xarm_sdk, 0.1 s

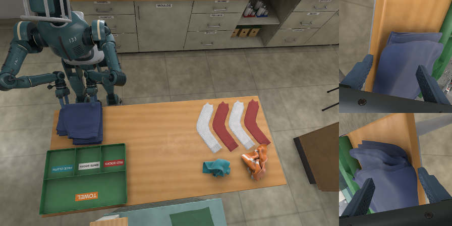R 352 -116 54, 74 0 -67, -67 0 -74, 72. L 354 87 55, 74 0 -67, 67 0 74, 72. Base. Camera 991 455 1323, -37 12 -92, 12 99 8
right.set_servo_cartesian([352.5, -116.4, 54.1, -132.0, 0.0, -90.3])
right.set_gripper_position(559)
left.set_servo_cartesian([354.2, 87.1, 55.2, 132.2, 0.0, 89.7])
left.set_gripper_position(558)
base.move(0.0, 0.0, 0.0)

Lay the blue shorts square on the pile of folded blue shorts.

right.set_servo_cartesian([353.4, -116.5, 53.1, -132.0, 0.0, -90.2])
left.set_servo_cartesian([355.0, 87.0, 54.7, 132.1, 0.0, 89.6])
base.move(0.0, 0.1, 0.0)
